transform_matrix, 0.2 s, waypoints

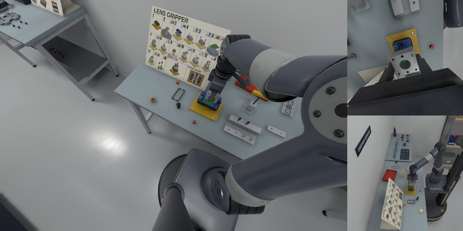R 384 200 131, -1 -1 -100, -100 -3 1, 58. Base. Head 30 64. Camera -6 185 611, 38 22 -90, 50 -87 0
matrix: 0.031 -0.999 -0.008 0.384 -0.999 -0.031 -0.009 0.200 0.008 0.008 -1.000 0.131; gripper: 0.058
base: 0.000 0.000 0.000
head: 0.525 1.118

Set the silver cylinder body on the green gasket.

matrix: 0.017 -1.000 -0.009 0.385 -1.000 -0.017 -0.003 0.207 0.002 0.009 -1.000 0.115; gripper: 0.048
head: 0.523 1.117
